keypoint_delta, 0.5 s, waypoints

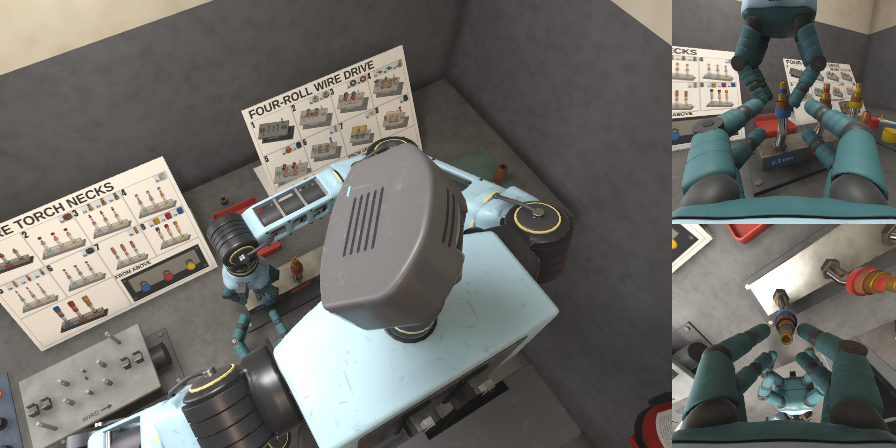R -185 933 386, 0 100 0, 100 0 1, 27, tips 18 -22 131, 19 21 131, -19 22 131, -19 -22 131. L -173 959 336, -11 -22 97, 99 0 11, 42, tips 19 29 131, 19 -30 132, -19 -29 131, -19 29 131. Base. Camera 1079, -2 86 50, 100 2 0

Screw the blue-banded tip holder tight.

R516501507520499458483499542t500500500i500500500m500499500r500500500 L500500500496500499505500500t500500500i500500500m500500500r500500500 B500500500
